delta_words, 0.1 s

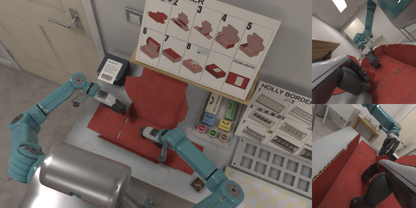R -19 1404 414, 0 100 1, -80 -1 60, 59, tips 16 9 124, 21 83 125, 4 83 125. L -160 1361 537, 46 87 -20, -80 50 34, 4, tips 15 -37 124, 21 -56 125, 4 -56 125. Base. Camera 2281, 0 92 39, 100 0 0

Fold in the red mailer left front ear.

R right 1 down 6 near 1 tipaway 0 close 1t499501500i500501500m500501500 L left 25 up 3 away 2 ccw 1 tipright 1 close 1t500500500i500499500m500500500 B500500500
